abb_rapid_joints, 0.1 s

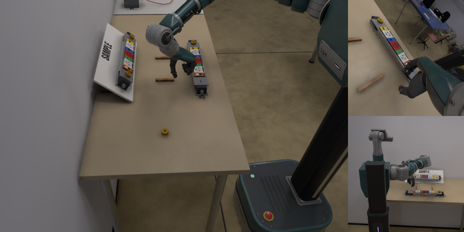R joints 91 39 -111 77 -76 106 15, 500 -255 79, 0 0 -100, -93 -38 -1, 40, tips 15 19 124, 24 74 125, 6 74 126, -10 41 66, -21 39 60. Torso joints 637. Base. Camera 670 647 744, -11 -70 -70, -99 14 2
MoveAbsJ [90.7,39.3,-110.9,77.4,-75.7,105.6,14.6], vmax, fine, tool0;
g_MoveTo 40.2;
Set_thumb [14.6,18.7,123.9];
Set_index [24.3,73.7,125.4];
Set_middle [5.9,74.1,125.6];
Set_ring [-9.8,40.6,66.1];
Set_little [-21.4,38.8,59.8];
Set_torso [637.0];
Set_base [0.0,0.0,0.0];

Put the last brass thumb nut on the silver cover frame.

MoveAbsJ [92.0,33.0,-113.1,80.2,-82.1,105.3,3.5], vmax, fine, tool0;
g_MoveTo 40.7;
Set_thumb [14.8,18.8,124.0];
Set_index [24.3,73.8,125.4];
Set_middle [6.0,74.1,125.6];
Set_ring [-9.8,40.6,66.2];
Set_little [-21.2,38.7,59.8];
Set_torso [638.1];
